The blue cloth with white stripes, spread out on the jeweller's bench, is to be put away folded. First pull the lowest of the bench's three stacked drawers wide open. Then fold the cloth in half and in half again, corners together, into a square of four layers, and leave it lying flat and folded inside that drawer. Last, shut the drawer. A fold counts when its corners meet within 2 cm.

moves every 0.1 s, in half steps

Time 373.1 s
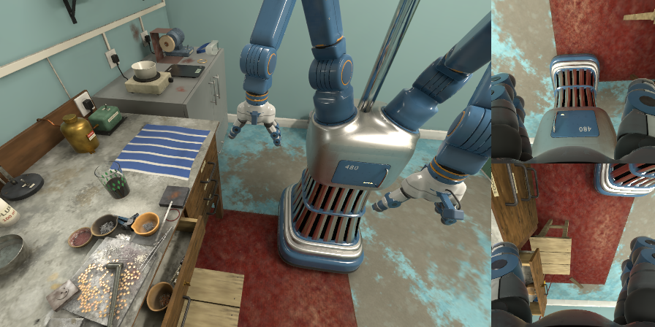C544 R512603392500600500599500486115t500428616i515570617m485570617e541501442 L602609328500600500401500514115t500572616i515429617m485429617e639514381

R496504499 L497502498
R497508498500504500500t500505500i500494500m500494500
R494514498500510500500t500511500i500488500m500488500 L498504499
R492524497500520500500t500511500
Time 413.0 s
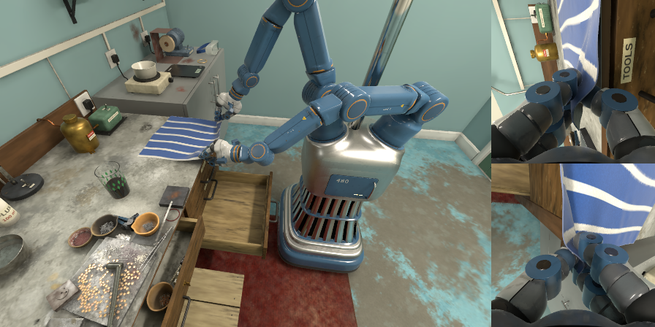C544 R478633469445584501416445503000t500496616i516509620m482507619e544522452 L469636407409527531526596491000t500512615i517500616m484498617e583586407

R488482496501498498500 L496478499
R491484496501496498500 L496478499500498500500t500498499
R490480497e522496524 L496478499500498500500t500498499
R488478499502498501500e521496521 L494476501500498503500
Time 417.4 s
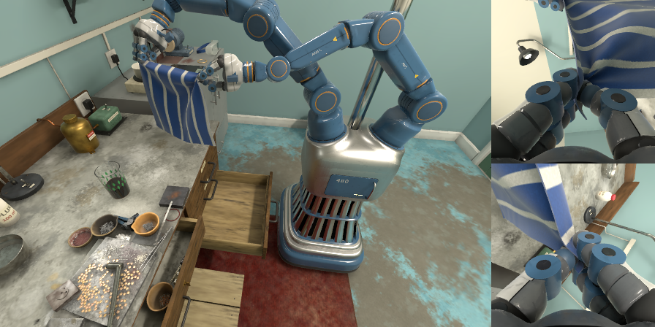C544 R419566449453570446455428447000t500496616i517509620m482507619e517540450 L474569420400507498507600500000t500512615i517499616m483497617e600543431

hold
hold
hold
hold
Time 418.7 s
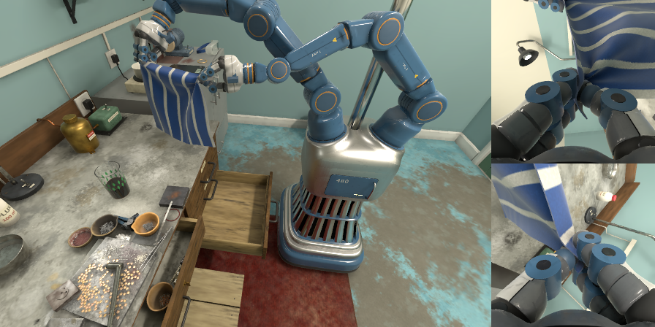C544 R420567450453570446455429446000t500496616i517509620m482507619e517540450 L475571421400507499507600500000t500512615i517499616m483497617e600543431

R504538508501498498500 L504538505500508500500
R502542501 L498544499
R494546488501500498500 L493548487500498500500
R485552473502498497500 L484552475500494500500
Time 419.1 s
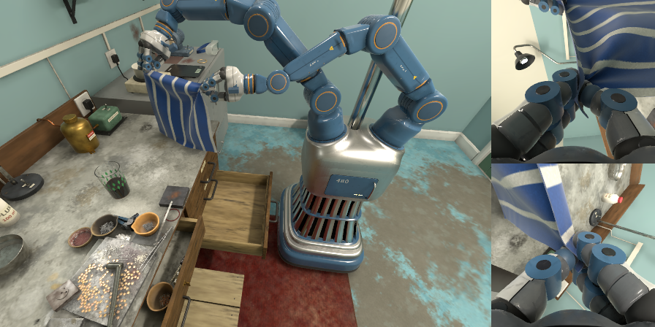C544 R420575450454570446455429446000t500496616i517509620m482507619e517540450 L475579421400506501506600500000t500512615i517499616m483497617e598546430

R481556465 L478552466500492500500
R477556457 L476554456501490498500
R475556453503498500500 L475554453501490498500
R474556452 L474554452500490500500
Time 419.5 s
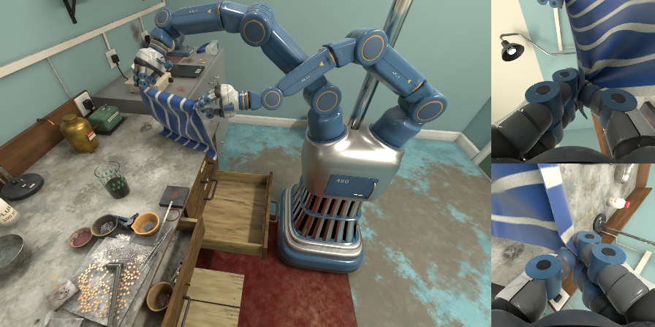C544 R415587442456572446455430444000t500496616i517509620m482507619e513544446 L470591412400507494507600501000t500512615i517499616m483497617e591555429

R472558451502498497500 L472556451500490500500
R472556451 L472556451500492500500
R472556451503498500500e478530503 L470556450500492500500t500497498i498502499m502504498
R472554448 L469556448500492500500m502503498e479554491
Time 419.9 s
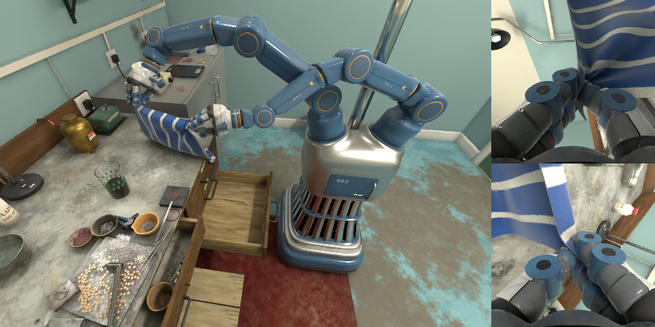C544 R410597433458573446455432443000t500496616i517509620m482507619e507551443 L465601403401507488507600501000t500512615i517499616m483497617e585568425

R472552448 L469554448500492500500m502504498e483554482
R471552445 L470550444500492500500t500496498i498503498m501505497e485558486
R470550447 L469548446500494500500t500495497
R474544458 L471544455500496500500t500494497i498504498m501505497
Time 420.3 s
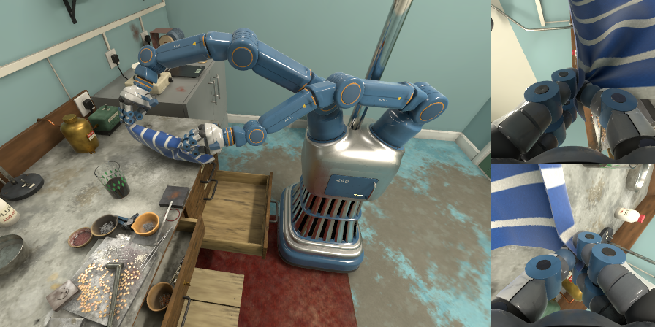C544 R404608421458573446455432442000t500496616i517509620m482507619e502560439 L459612392402507482507600501000t500512615i517499616m483498617e581585417

R480536467 L476536466501496498500i498505497m502506496
R491526483 L485526483i498504498m502505497
R498520499501500498500 L494522498500502497500t500497499i498502499m502503498
R508518519501498498500 L506518515501504496500t500498499i498501499
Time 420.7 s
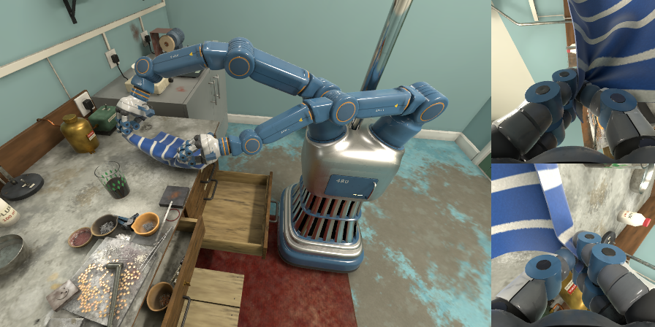C544 R401615416458573447455432442000t500496616i517509620m482507619e500565437 L456618386402508480508600501000t500512615i517499616m483498617e580595414

R516518535501496498500 L514518531502504494500
R523518545501494498500 L520516546502506491500
R527520551502492497500 L527518551501508488500
R527526551502490497500 L527518551503508487500
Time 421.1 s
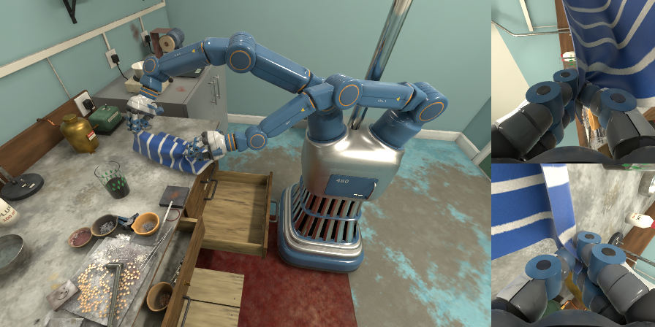C544 R406619426462575446457434439000t500496616i517509620m482507619e501561441 L462622396402514485514599502000t500512615i517500616m483497617e581582419

R525530547504488498500 L523516545502506484500t500497498i498502499e512438527
R518528536505490496500 L516514535503506487500t500496498m502505498e511454519
R511520521504494498500 L510512520502504491500t500495497i498503498m502505497e507468523
R506512509501496498500 L503508510t500496498
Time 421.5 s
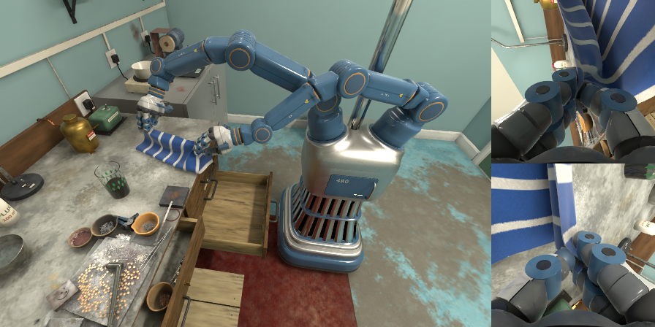C544 R411624434466577445461436434000t500496616i517509620m482507619e501561444 L466625404403523489523597502000t500512615i517499616m483498617e583574420

Lt500498499i498501500m501502499
L497504498
L495504496501500498500
R498504499
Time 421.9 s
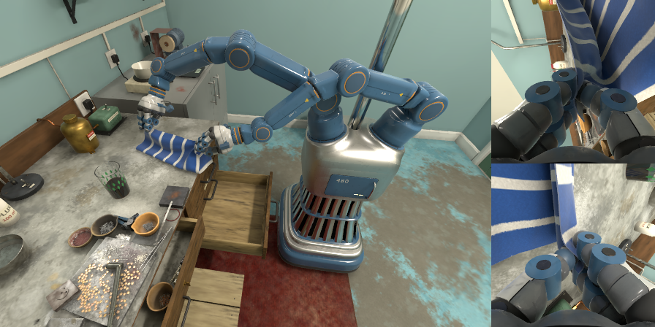C544 R411624434467577445461436434000t500496616i517509620m482507619e501561445 L466624405404524489524597503000t500512615i517499616m483498617e583573420

hold
L498504499
hold
hold
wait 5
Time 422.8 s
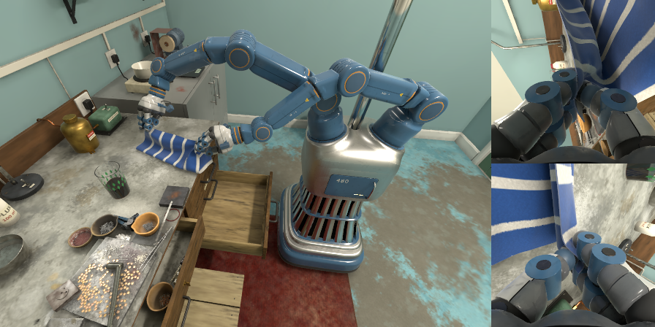C544 R411624435467577445461436434000t500496616i517509620m482507619e501561445 L466624405404524489524597503000t500512615i517499616m483498617e583573420

R498492496500502500500 L495494496500502503500
R498476496500504500500 L495480496498502506500
R496454495499506502500 L495460494499502512500
R496436495496508502500 L496444495499502514500
